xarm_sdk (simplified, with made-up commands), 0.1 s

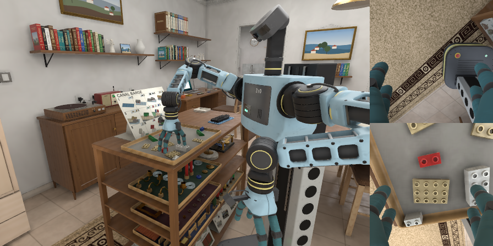R 422 -165 53, 0 0 -100, -83 -56 0, 107, tips 19 -63 132, 19 61 132, -19 62 132, -19 -62 132. L 283 343 -1, 0 0 -100, 0 -100 0, 112, tips 19 66 131, 19 -66 131, -19 -66 131, -19 66 131. Base. Camera 544 734 421, -19 -94 -27, -98 20 -2
right.set_servo_cartesian([422.0, -164.7, 52.7, 179.9, 0.2, -56.0])
right.set_gripper_position(818)
right.move_thumb(19.0, -62.7, 131.7)
right.move_index(18.6, 60.9, 132.2)
right.move_middle(-18.6, 61.8, 131.8)
right.move_ring(-18.6, -61.6, 131.6)
left.set_servo_cartesian([283.3, 342.5, -1.1, -179.9, 0.0, 0.0])
left.set_gripper_position(850)
left.move_thumb(18.5, 66.1, 131.0)
left.move_index(18.6, -66.1, 131.0)
left.move_middle(-18.6, -66.1, 131.0)
left.move_ring(-18.6, 66.1, 131.0)
base.move(0.0, 0.0, 0.0)

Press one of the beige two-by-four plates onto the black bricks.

right.set_gripper_position(850)
right.move_thumb(19.0, -65.7, 130.7)
right.move_index(18.6, 65.8, 131.2)
right.move_middle(-18.6, 65.6, 130.8)
right.move_ring(-18.6, -65.5, 130.7)
left.set_servo_cartesian([283.5, 342.5, -1.2, -179.9, 0.0, 0.0])
